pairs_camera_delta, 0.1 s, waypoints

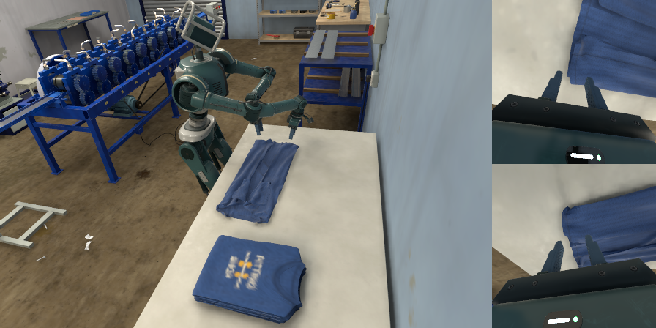R 263 -166 1813, -11 77 62, -36 56 -75, 42. L 83 -194 1884, 23 83 51, -33 56 -76, 43. Base. Camera 1817, -7 -81 -58

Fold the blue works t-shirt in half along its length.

R: position x=+3 y=+2 z=+6 rotation rx=-0.1 ry=-1.2 rz=-1.0 | L: position x=-2 y=+4 z=-2 rotation rx=-0.1 ry=+0.0 rz=+0.0 | base forward=+0 left=+0 turn_left=+0.0
